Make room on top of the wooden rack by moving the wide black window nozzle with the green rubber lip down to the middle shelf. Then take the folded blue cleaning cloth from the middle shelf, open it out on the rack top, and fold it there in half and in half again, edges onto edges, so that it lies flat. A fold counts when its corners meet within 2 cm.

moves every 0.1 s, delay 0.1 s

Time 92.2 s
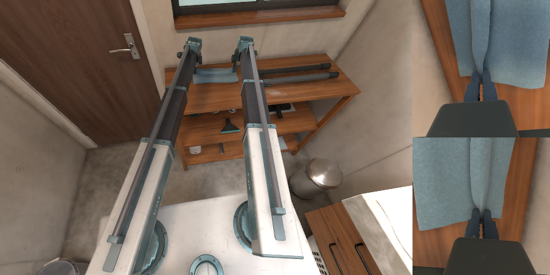C557 R544668482494591541495459591004e546611432 L484668480494591540505541409004e482611430

hold
R499498500
hold
hold
hold
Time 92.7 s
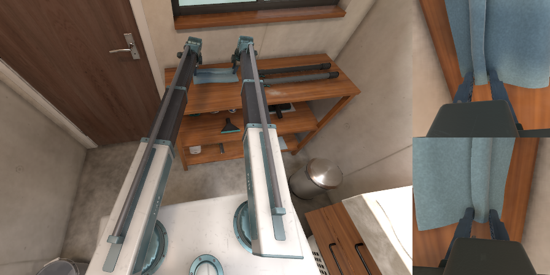C557 R544668482494591540495460591024e546611433 L484668480494591540505540409024e482611430

R499497502 L499497502
R499497505501500500500 L499497505501500500500
R499495509503500500500 L499496510503500500500
R499493512504500501500 L498494513504500501500
R499490513507500501500 L498490513507500501500
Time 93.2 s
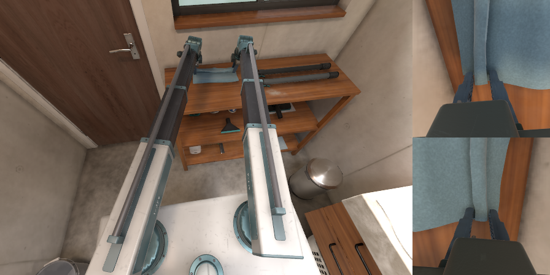C557 R543668485494590543495457590024e546611434 L484668483493590542505543410024e482611432

R499487512510500501500 L499487511510500501500
R499482506513500502500 L499483506513500502500
R500480501515500502500 L499480502515500503500
R500481499513500502500 L500481499513500502500
R500485499509500502500 L500485498509500501500
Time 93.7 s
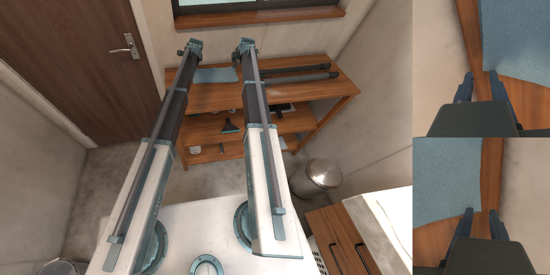C557 R543661490491579561496439579024e547610429 L483661488491579560503561421024e483610426

R500490499505500501500
L500495499
hold
L499496499500500500500
hold
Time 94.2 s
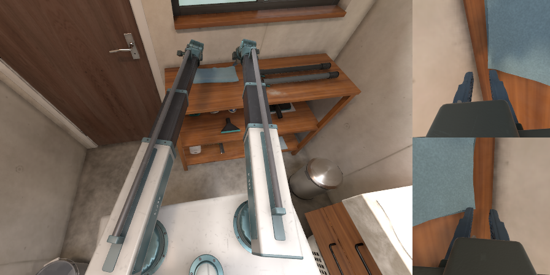C557 R543658490490575565497434575024e548611424 L483658487490575565503566425024e484611422

R499497499500501500504 L499497498500499499500
R499497497499504504500 L498496490501497496500
R500498495498508508511 L495494479504494491500
R500497493498513513500 L492490465507490485500
R500497491497516517507 L490488455508487480500
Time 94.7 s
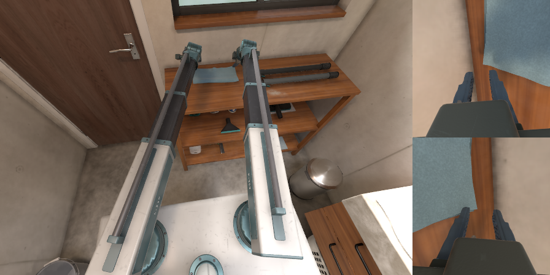C557 R543658489489575565509436576035e548610424 L482657481493573568515568428024e481610417

R500497490497518519500 L489486451508486478500
R500497490497519519508 L488485451508486478505
R499496490497519519500 L487487451506488479500
R499496491497519519506 L487490451504489479512
R499498491496519518500 L486493451501491480500
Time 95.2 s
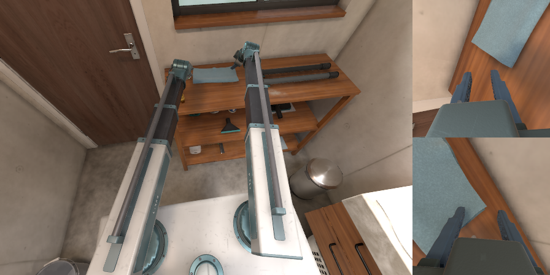C557 R543657484486574566556451567055e550611419 L475651455503564576557562446035e470611385

R500500491494519518500 L485496450499493481507
R500503492493519517500 L486498449498493481500
R500505493491519516500 L486499449497493481507
R499507493490519516500 L485499450496494481500
R498507494489519516500 L485499450496494481507
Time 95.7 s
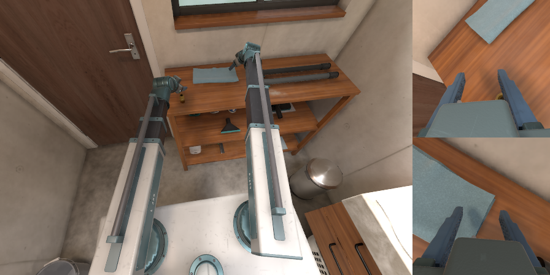C557 R543660480485578561588483545056e551611417 L467650428516563576583534455050e457611358

R498507494488519515500 L486498449495494482500
R499507494489518514500 L486499451495494483503
R499504494491515512500 L489499461495495486500
R499502496494510509500 L493499473496496490500
R500500498497505504500 L496499486
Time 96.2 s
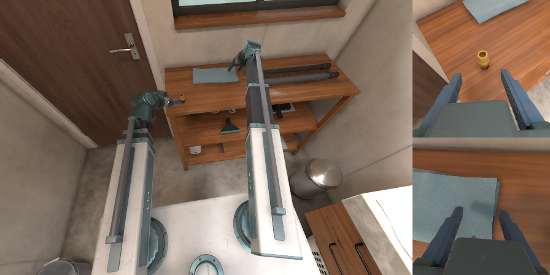C557 R542664477482584551598513515056e552611421 L460650404527563572593503463060e446611335

R500499499499502501500
L500499499500500500500
hold
hold
hold
